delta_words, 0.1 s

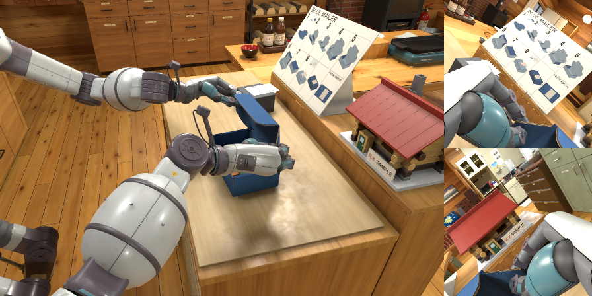R 130 450 641, 47 38 80, 86 0 -51, 0, tips 21 50 151, 29 66 153, 6 71 154. L 44 449 891, 87 37 -33, -36 -1 -93, 0, tips 21 -50 152, 32 -65 154, 6 -71 154. Base. Camera 1388, 0 57 82, 100 1 0

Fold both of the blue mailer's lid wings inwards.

R left 2 away 4 cw 2t504522491i501484493m500490495 L near 6 ccw 2t504476489i497517492m500510496 B500500500
